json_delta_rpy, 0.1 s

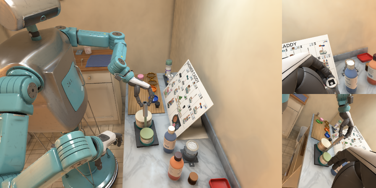R 334 -380 253, 0 0 -100, 50 86 0, 85, tips 15 -3 124, 22 97 125, 4 97 125. L 481 -121 238, 9 -52 -85, -99 -11 -3, 19, tips 15 -30 124, 21 -64 125, 4 -63 125. Base. Camera 448 -691 787, 2 76 -65, 100 -5 -3

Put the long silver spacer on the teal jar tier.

{"left": {"position": {"x": 0.1, "y": 0.1, "z": -17.9}, "grip": 0.04}}
